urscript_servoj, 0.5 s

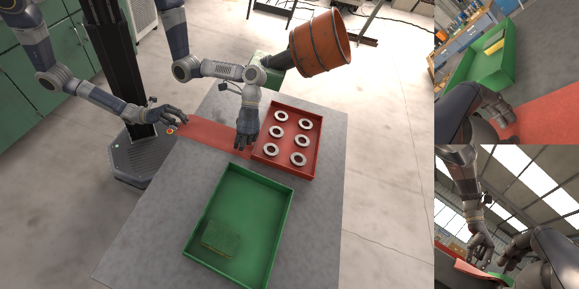R joints -76 -2 23 66 11 45 -10, 390 161 867, 68 67 -31, 22 22 95, 23, tips 15 27 124, 24 63 126, 6 66 125, -10 40 66, -21 39 60. L joints 18 27 15 79 34 -83 -61, 551 318 869, 15 -9 -99, -85 49 -17, 16, tips 15 -31 124, 24 -62 125, 6 -63 125, -10 -40 66, -22 -39 60. Torso joints 611. Camera 924 19 1511, -50 28 -82, 40 92 7
servoj([-1.3280, -0.0330, 0.4062, 1.1605, 0.1921, 0.7879, -0.1714]) # right
rq_move(194) # right
set_thumb([0.015, 0.027, 0.124]) # right
set_index([0.024, 0.063, 0.126]) # right
set_middle([0.006, 0.066, 0.125]) # right
set_ring([-0.010, 0.040, 0.066]) # right
set_little([-0.021, 0.039, 0.060]) # right
servoj([0.3204, 0.4765, 0.2704, 1.3760, 0.5985, -1.4435, -1.0658]) # left
rq_move(212) # left
set_thumb([0.015, -0.031, 0.124]) # left
set_index([0.024, -0.062, 0.125]) # left
set_middle([0.006, -0.063, 0.125]) # left
set_ring([-0.010, -0.040, 0.066]) # left
set_little([-0.022, -0.039, 0.060]) # left
set_torso([0.611])

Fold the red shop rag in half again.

servoj([-1.3287, -0.0535, 0.3943, 1.2036, 0.2356, 0.7082, -0.2015]) # right
rq_move(240) # right
set_thumb([0.015, 0.034, 0.124]) # right
set_index([0.024, 0.052, 0.126]) # right
set_middle([0.006, 0.056, 0.125]) # right
servoj([0.3208, 0.4743, 0.2714, 1.3702, 0.6011, -1.4398, -1.0719]) # left
rq_move(204) # left
set_thumb([0.014, -0.029, 0.124]) # left
set_index([0.023, -0.063, 0.125]) # left
set_little([-0.021, -0.039, 0.060]) # left
